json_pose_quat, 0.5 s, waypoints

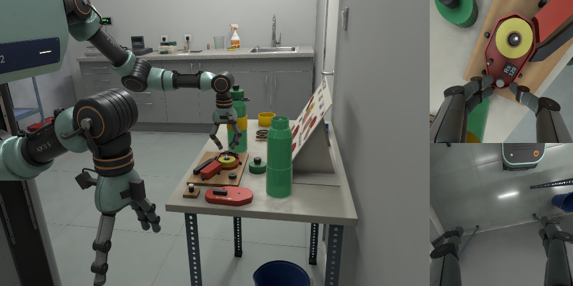R 544 -237 163, 0 0 -100, 0 100 0, 126, tips 0 -75 146, 12 74 147, -12 74 147. L 446 506 60, 0 0 -100, -83 -56 0, 26, tips 0 22 145, 12 -21 146, -12 -21 147. Base. Camera 884 -638 536, -36 86 -36, 93 37 -5
{"right": {"position": [0.544, -0.237, 0.163], "rotation": [0.001, 0.000, -1.000, 0.001], "gripper": 0.126, "thumb": [0.000, -0.075, 0.146], "index": [0.012, 0.074, 0.147], "middle": [-0.012, 0.074, 0.147]}, "left": {"position": [0.446, 0.506, 0.060], "rotation": [0.002, -0.882, 0.471, -0.001], "gripper": 0.026, "thumb": [0.000, 0.022, 0.145], "index": [0.012, -0.021, 0.146], "middle": [-0.012, -0.021, 0.147]}, "base": [0.000, 0.000, 0.000]}

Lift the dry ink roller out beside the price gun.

{"left": {"position": [0.444, 0.507, 0.048], "rotation": [0.001, -0.842, 0.540, -0.001], "gripper": 0.025, "thumb": [0.000, 0.022, 0.146], "middle": [-0.012, -0.020, 0.147]}, "base": [0.000, 0.000, -0.001]}
